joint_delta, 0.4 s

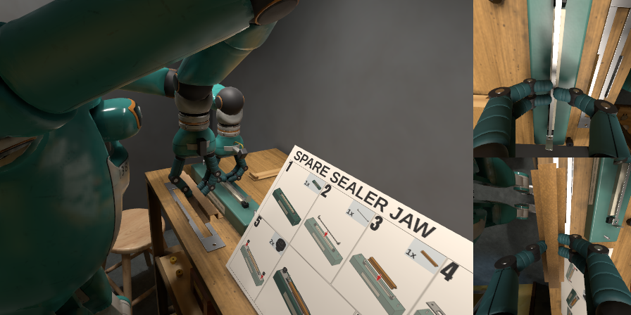R joints 120 46 -105 129 102 -58 88, 290 -60 147, 0 0 -100, 98 18 0, 13, tips 0 -15 145, 12 14 145, -12 14 145. L joints 72 42 -64 105 -104 93 -94, 412 90 68, 0 0 -100, -98 -18 0, 0, tips 0 10 129, 12 -7 131, -12 -7 130. Torso joints 488. Base. Camera 182 -606 486, 31 85 -42, 94 -32 5

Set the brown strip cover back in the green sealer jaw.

R500500500500500500500487t500535478i500475488m500475488 L495499496499494495499499t500495497i500503498m500503498 B500500500
